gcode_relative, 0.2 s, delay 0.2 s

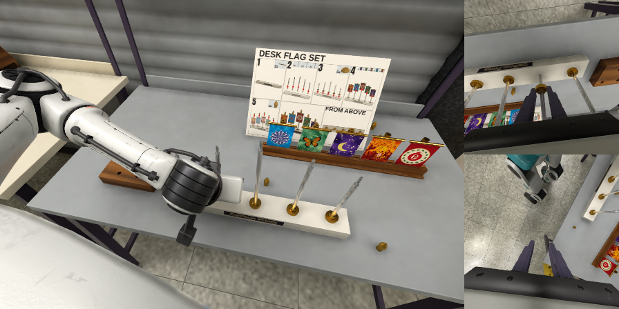R 300 -361 338, 0 1 -100, 87 50 0, 38. L 411 194 102, 55 15 -82, -26 97 0, 29. Base. Head 25 48. Camera 141 33 562, 61 28 -74, 42 -91 0

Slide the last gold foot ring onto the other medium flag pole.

T2 G91 G1 X0.2 Y0.1 Z-5.3 A0.0 B0.0 C0.0 S1.2
